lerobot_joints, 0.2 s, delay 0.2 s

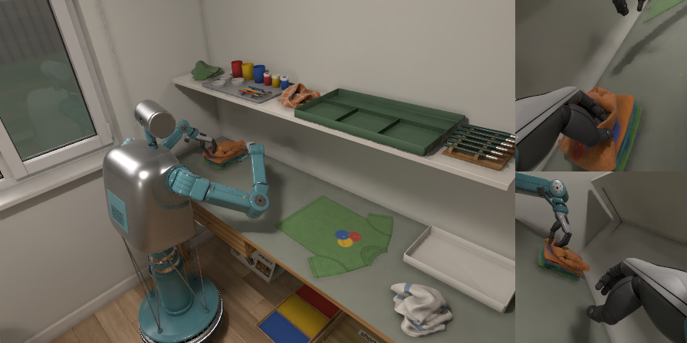R joints 60 37 -39 107 68 -53 -5, 580 -82 972, 28 37 -88, 53 71 47, 33, tips 15 23 124, 21 70 125, 4 71 125. L joints 42 37 -11 108 55 -85 -7, 557 263 895, 8 -5 -100, -83 54 -9, 14, tips 16 -33 125, 21 -62 126, 4 -62 125. Torso joints 227. Base. Camera -479 -1316 1875, 56 64 -52, 71 -70 -9
{"right_j1.pos": 60.3, "right_j2.pos": 37.3, "right_j3.pos": -39.3, "right_j4.pos": 107.0, "right_j5.pos": 68.1, "right_j6.pos": -53.4, "right_j7.pos": -5.1, "right_grip.pos": 34, "right_thumb_x.pos": 15.0, "right_thumb_y.pos": 23.0, "right_thumb_z.pos": 124.1, "right_index_x.pos": 21.0, "right_index_y.pos": 70.5, "right_index_z.pos": 125.4, "right_middle_x.pos": 4.0, "right_middle_y.pos": 70.6, "right_middle_z.pos": 125.3, "left_j1.pos": 42.1, "left_j2.pos": 36.8, "left_j3.pos": -10.5, "left_j4.pos": 107.8, "left_j5.pos": 54.8, "left_j6.pos": -84.9, "left_j7.pos": -7.5, "left_grip.pos": 15, "left_thumb_x.pos": 15.8, "left_thumb_y.pos": -32.6, "left_thumb_z.pos": 124.6, "left_index_x.pos": 21.0, "left_index_y.pos": -61.7, "left_index_z.pos": 125.5, "left_middle_x.pos": 4.2, "left_middle_y.pos": -61.6, "left_middle_z.pos": 125.4, "t1.pos": 227.1, "forward.pos": 0.0, "left.pos": 0.0, "turn_left.pos": 0.0}

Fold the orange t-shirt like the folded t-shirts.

{"right_j1.pos": 60.3, "right_j2.pos": 37.3, "right_j3.pos": -39.3, "right_j4.pos": 107.0, "right_j5.pos": 68.1, "right_j6.pos": -53.4, "right_j7.pos": -5.1, "right_grip.pos": 34, "right_thumb_x.pos": 15.2, "right_thumb_y.pos": 22.9, "right_thumb_z.pos": 124.1, "right_index_x.pos": 21.0, "right_index_y.pos": 70.3, "right_index_z.pos": 126.0, "right_middle_x.pos": 4.0, "right_middle_y.pos": 71.1, "right_middle_z.pos": 125.3, "left_j1.pos": 42.1, "left_j2.pos": 36.8, "left_j3.pos": -10.4, "left_j4.pos": 109.9, "left_j5.pos": 52.5, "left_j6.pos": -86.0, "left_j7.pos": -3.2, "left_grip.pos": 33, "left_thumb_x.pos": 15.2, "left_thumb_y.pos": -21.8, "left_thumb_z.pos": 124.6, "left_index_x.pos": 20.8, "left_index_y.pos": -71.7, "left_index_z.pos": 125.5, "left_middle_x.pos": 4.2, "left_middle_y.pos": -71.4, "left_middle_z.pos": 125.5, "t1.pos": 227.1, "forward.pos": 0.0, "left.pos": -0.2, "turn_left.pos": 0.0}
